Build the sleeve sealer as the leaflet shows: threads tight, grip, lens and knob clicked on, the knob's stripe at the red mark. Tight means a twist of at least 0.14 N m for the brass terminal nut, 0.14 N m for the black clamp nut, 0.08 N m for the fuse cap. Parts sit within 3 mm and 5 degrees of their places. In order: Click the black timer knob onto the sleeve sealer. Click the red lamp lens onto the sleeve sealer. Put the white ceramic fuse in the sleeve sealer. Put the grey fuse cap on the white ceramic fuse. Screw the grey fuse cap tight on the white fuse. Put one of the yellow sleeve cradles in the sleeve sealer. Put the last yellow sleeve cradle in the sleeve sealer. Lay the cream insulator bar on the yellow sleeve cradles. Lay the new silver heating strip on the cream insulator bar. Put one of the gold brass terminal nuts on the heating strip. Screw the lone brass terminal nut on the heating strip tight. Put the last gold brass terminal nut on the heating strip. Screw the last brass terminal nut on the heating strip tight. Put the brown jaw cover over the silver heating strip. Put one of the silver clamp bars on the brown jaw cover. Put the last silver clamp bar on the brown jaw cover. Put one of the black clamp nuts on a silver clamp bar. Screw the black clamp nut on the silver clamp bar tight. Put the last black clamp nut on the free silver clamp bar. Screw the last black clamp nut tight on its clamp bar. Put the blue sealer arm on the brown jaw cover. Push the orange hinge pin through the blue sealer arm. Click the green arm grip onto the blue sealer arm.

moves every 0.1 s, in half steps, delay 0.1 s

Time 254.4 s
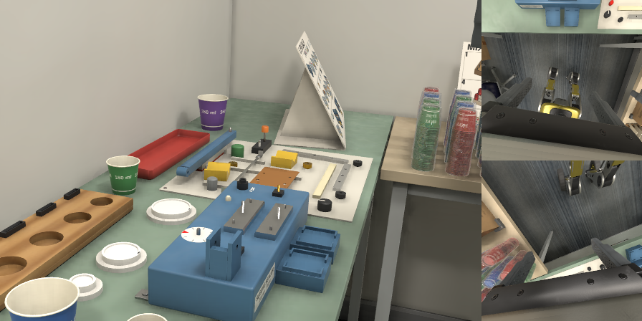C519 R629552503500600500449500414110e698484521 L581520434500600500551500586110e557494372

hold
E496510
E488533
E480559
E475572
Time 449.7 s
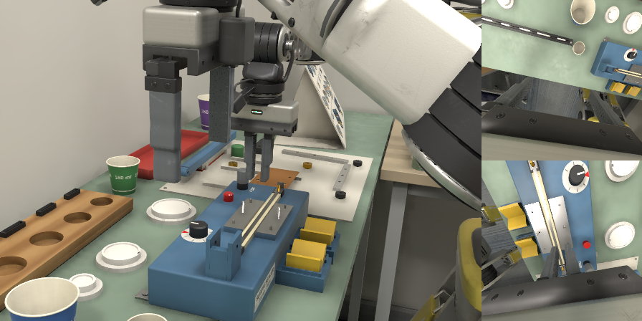C519 R510582470500600500405500531014e539534538 L493541369500600500531500595110e537519322

R490504589
R490504589
R490504589
R489502587
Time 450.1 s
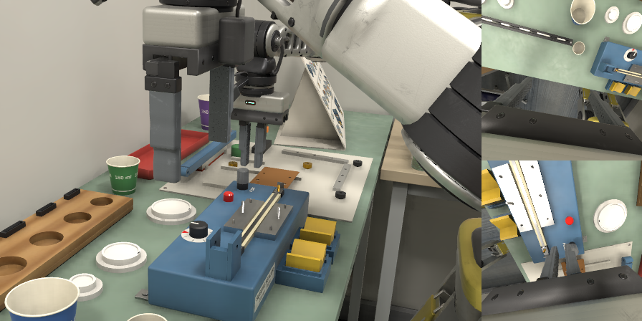C519 R508583489500600499405500531014e550534550 L493541369500600500531500595110e537519322

R490502584
R490502584
R488502585
R489502587
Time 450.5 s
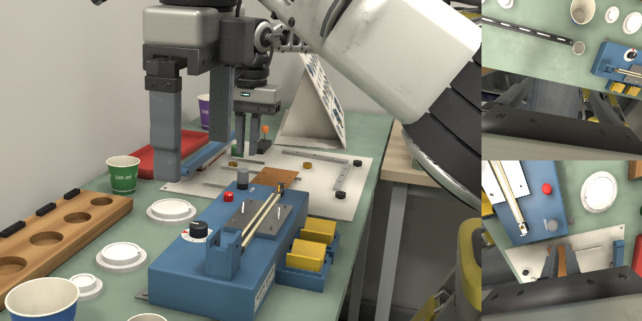C519 R506583505500600500405500531014e557533556 L493541369500600500531500595110e537519322

R490500589
R490500589
R489498587
R489498587
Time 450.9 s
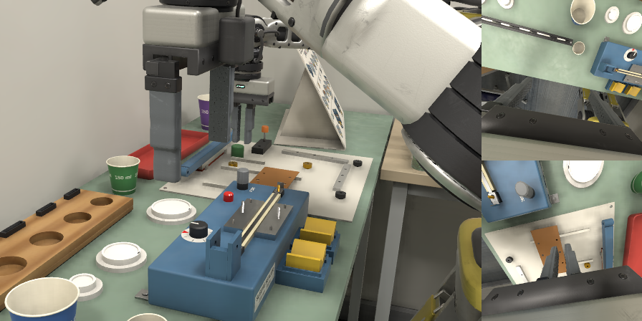C519 R504583524500600499405500531014e566533562 L493541369500600500531500595110e537519322

R489500587
R489504587
R490504589
R491508586
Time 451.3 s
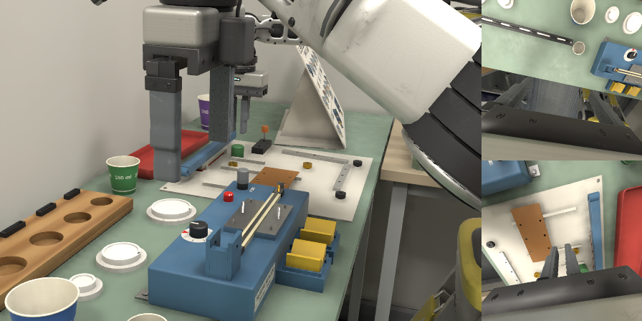C519 R502583545500600499405500531014e572532564 L493541369500600500531500595110e537519322

R495528573
R497552554
R495564530
R495562507
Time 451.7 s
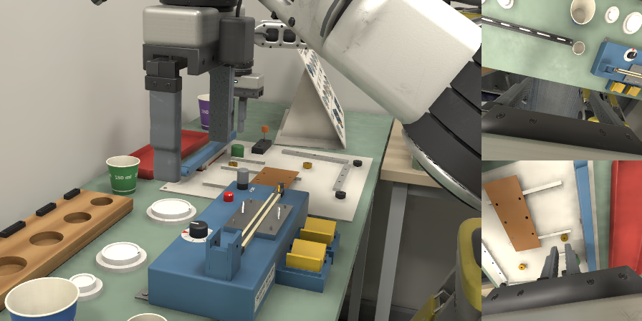C519 R501589558500600499405500531014e573534565 L493541369500600500531500595110e537519322

R499550498
R501538497
R500522500
R498510501
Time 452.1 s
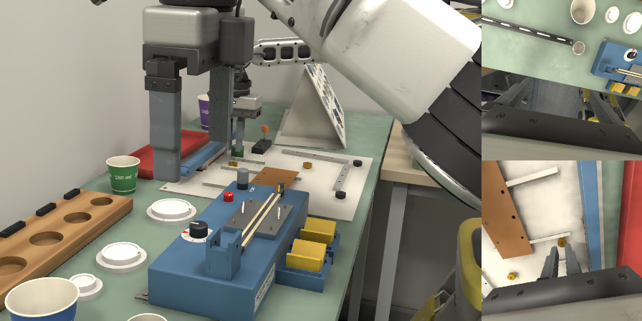C519 R501600559500600500405500531014e572538564 L493541369500600500531500595110e537519322

R498504501
hold
hold
hold
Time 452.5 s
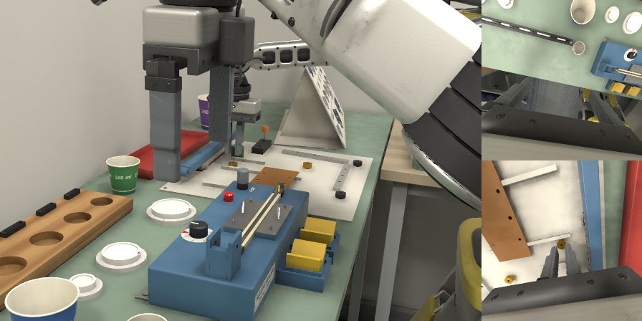C519 R500602559500600500405500531014e572539564 L493541369500600500531500595110e537519322

R500502500500496500518
R500508500500494500500
R500514500500490500500
R500518500500486500500
R500518500500486500500
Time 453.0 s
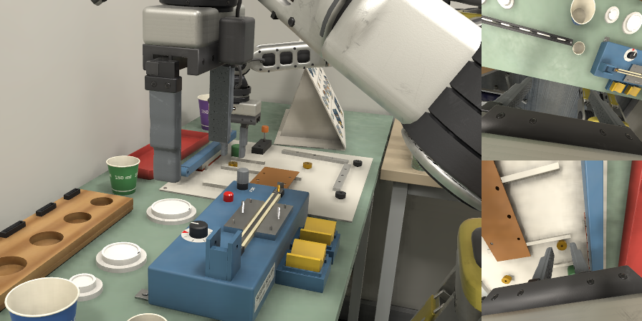C519 R500603559500600500404500527032e572539564 L493541369500600500531500595110e537519322

R501518502500490500500
R501518502500494500500
R500516500
R500510500
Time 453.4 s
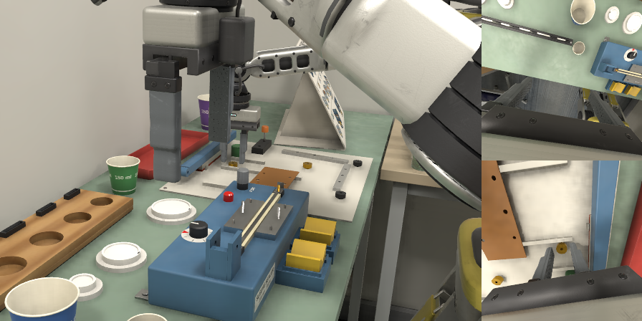C519 R500607559500600500402500519032e571541563 L493541369500600500531500595110e537519322

R500506500
R500506500
hold
hold
R501506502501500497469
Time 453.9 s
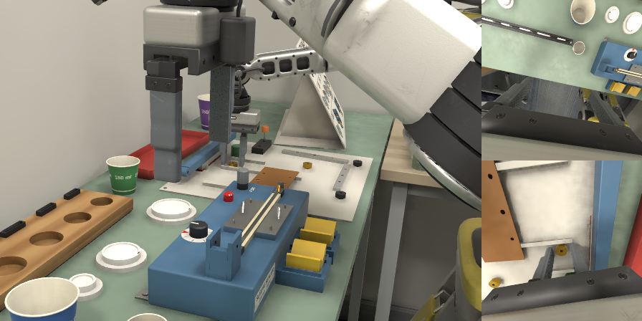C519 R500608559500600500402500519031e571541563 L493541369500600500531500595110e537519322

hold
hold
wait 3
R502488499
R502466499
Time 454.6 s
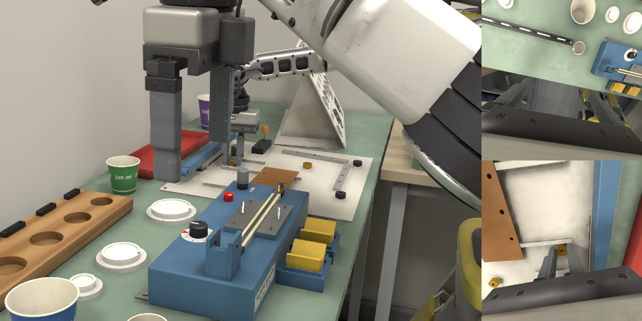C519 R500608559500600500402500519020e571541563 L493541369500600500531500595110e537519322

R500434500e506468508
R502418499
R501410497
R501414493
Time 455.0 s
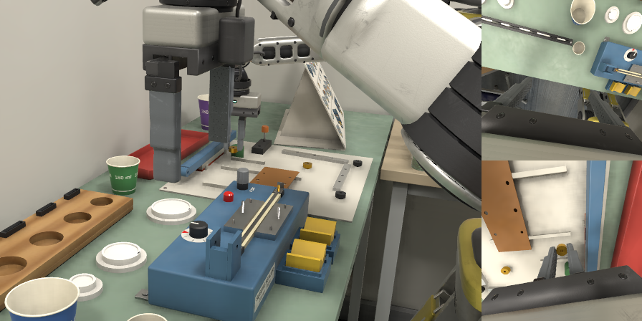C519 R500597559501600500402500519020e572536564 L493541369500600500531500595110e537519322

R507428471500498500500
R515448447500496500500
R520472431500496500500
R522490421499494498500
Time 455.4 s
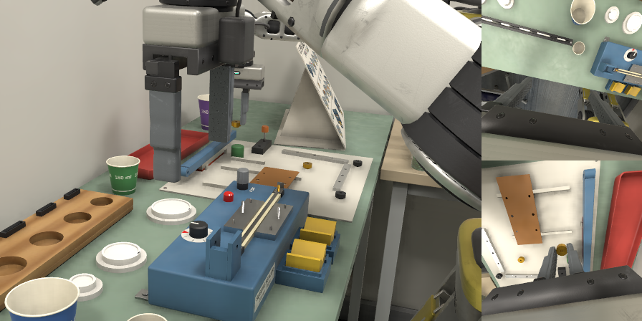C519 R502581553500600501402500517020e573531565 L493541369500600500531500595110e537519322

R525500414499494498500
R526500412498494501500
R526500416498494501500
R523500420499494498500
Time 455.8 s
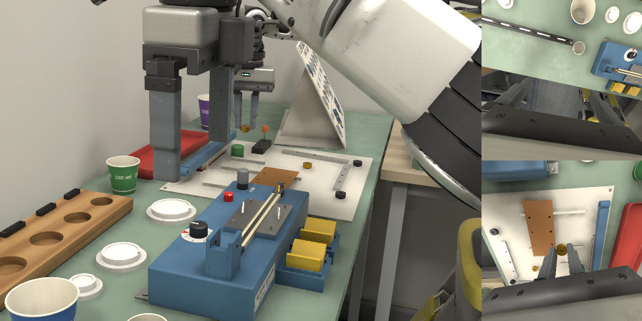C519 R507580536500600501401500513020e572531565 L493541369500600500531500595110e537519322

R522502418499494498500
R523504415500494500500e473498487
R522504414500494500500
R523504415500492500500
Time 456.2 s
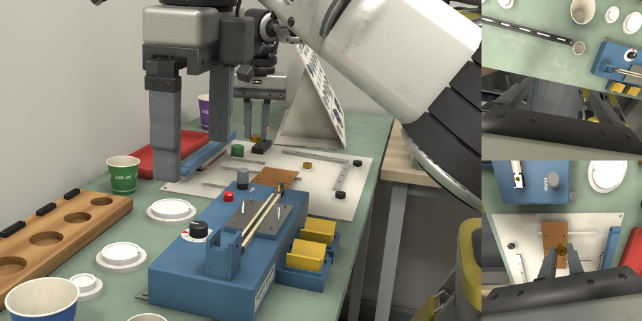C519 R513580516500600501400500508020e566531562 L493541369500600500531500595110e537518322

R524504417499492498500
R525500419497494499500
R524498417498494501500
R522500418500494500500
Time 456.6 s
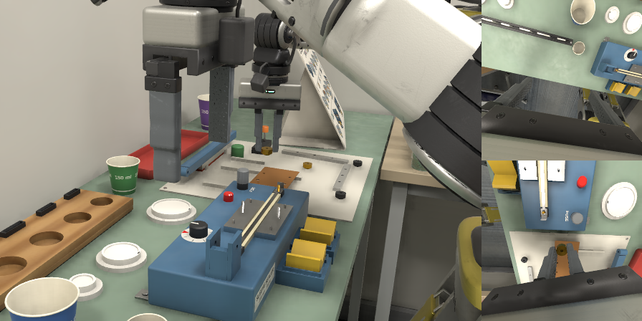C519 R517581500501600500400501504020e559532558 L493541369500600500531500595110e537518322

R519512429500496500500
R514522445499496498500
R509528470
R503528492
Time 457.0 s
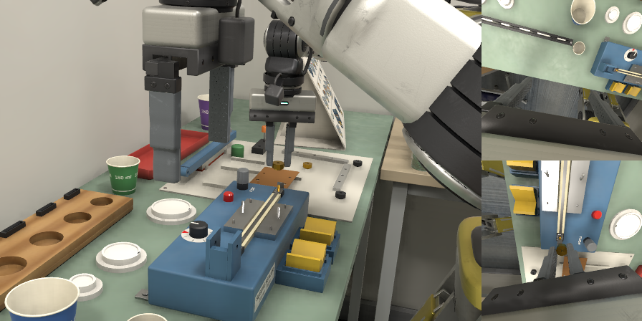C519 R521584484501600500400501500020e550535550 L493541369500600500531500595110e537518322

R501520502
R501510502
hold
hold
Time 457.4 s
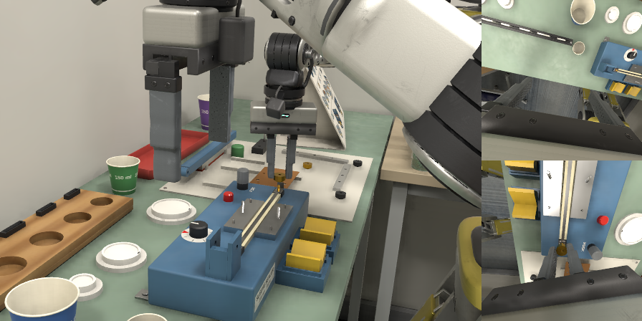C519 R522587484501600500400501500020e550537550 L493541369500600500531500595110e537518322

hold
R501502502
R499504503
R499506503
R501508502
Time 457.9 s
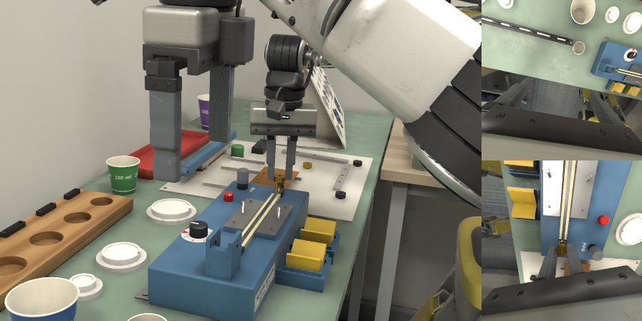C519 R522588484501600500400501500020e550537550 L493541369500600500531500595110e537518322

R500508500
R500506500
hold
R500502500
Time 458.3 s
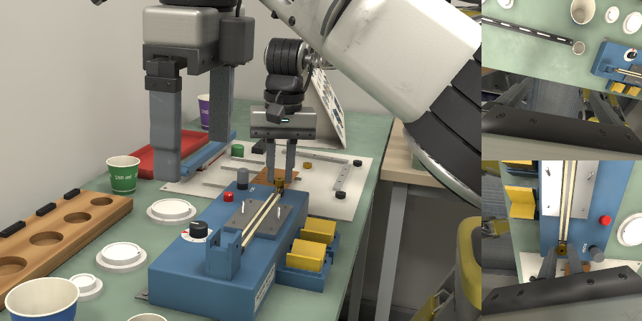C519 R522589484501600500400501500020e550538550 L493541369500600500531500595110e537518322

R500502500
R500504500
hold
R500502500
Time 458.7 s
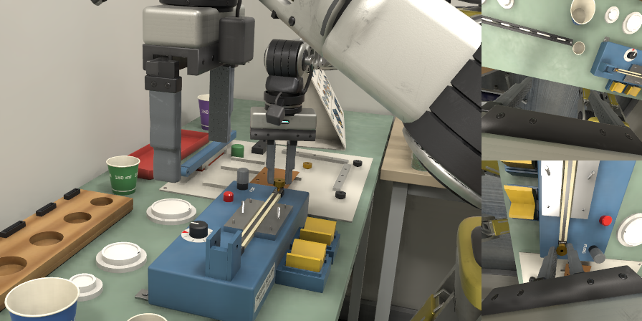C519 R522590484501600500400501500020e551538550 L493541369500600500531500595110e537518322

R500502500
R500504500
hold
R500502500
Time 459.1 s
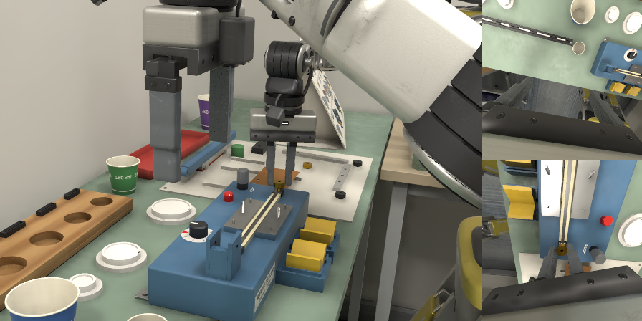C519 R522591484501600500400501500020e551538550 L493541369500600500531500595110e537518322

R502502499
R500502500
R500502500
R502502499500500500500
hold
R500500500
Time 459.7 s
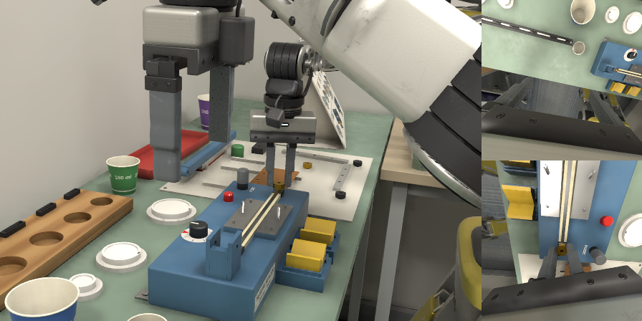C519 R521591484501600500400501500020e551539550 L493541369500600500531500595110e537518322

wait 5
R500500500500502500500
R500500500500512500500
R500500500500524500500
R502502499500530500500
R502502499500532500500
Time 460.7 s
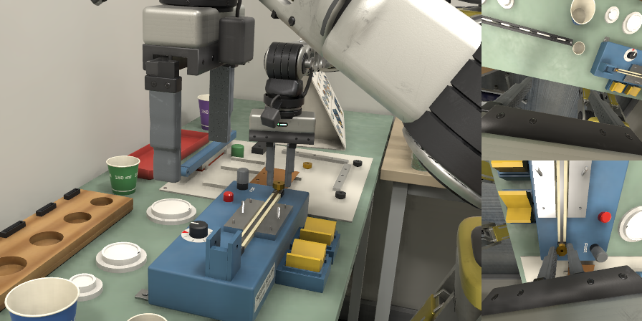C519 R521591484501600500401501512020e551539550 L493541369500600500531500595110e537518322

R502500499500532500500
R502500499500532500500
R502500499500530500500
R500502500500530500500
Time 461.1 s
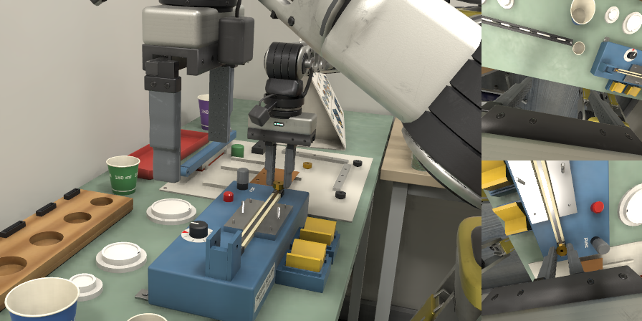C519 R521591484501600500407501537020e551540550 L493541369500600500531500595110e537518322

R500502500500532500500
R500502500500530500500
R500502500500518500500
hold
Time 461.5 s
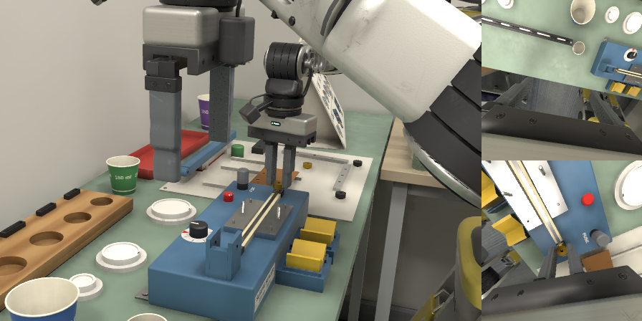C519 R521591484501600500416501554020e551541550 L493541369500600500531500595110e537518322

hold
R502502499500500500515
R502502499500500500509
R500500500
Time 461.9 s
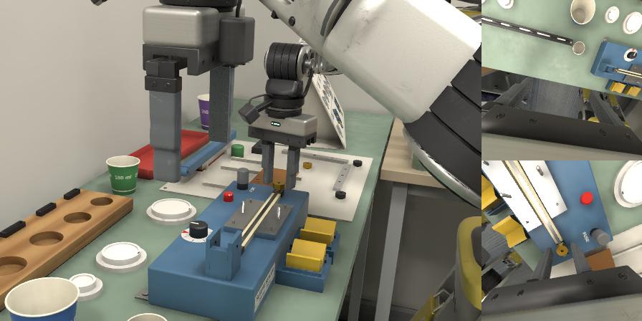C519 R522591484501600500416501555029e551541550 L493541369500600500531500595110e537518322

hold
R498500501500498500500
R499500498500490500500
R498500496500480500500
R499500494500468500500
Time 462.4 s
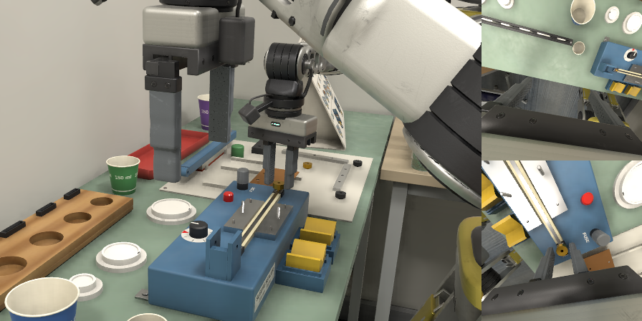C519 R521591484501600500415501552029e551541550 L493541369500600500531500595110e537518322

R499502494500456500500
R502504495500444500500
R503504496500434500500
R504504500500426500500
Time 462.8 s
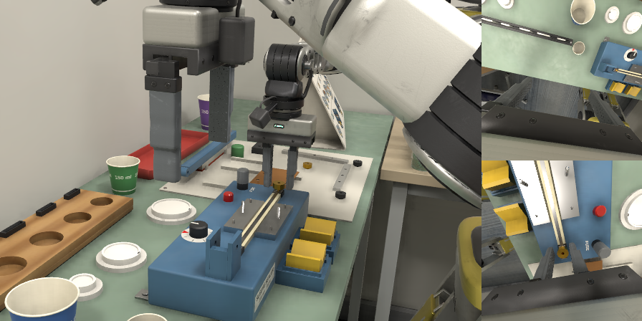C519 R521592483501600500403501524029e550540549 L493541369500600500531500595110e537518322

R504504500500424500500
R504502503500432500500
R503500501500444500500
R503500501500464500500
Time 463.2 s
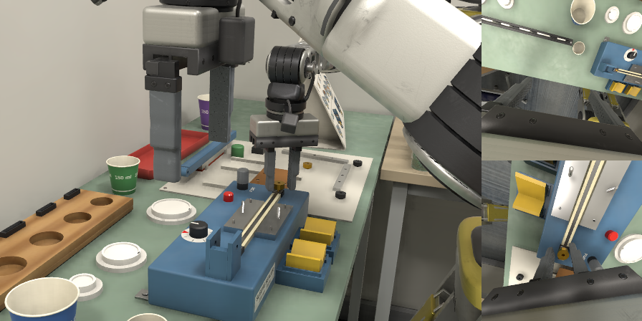C519 R522592483501600501406501466029e550539549 L493541369500600500531500595110e537518322

R500502500500482500500
hold
R500500500500498500500
hold
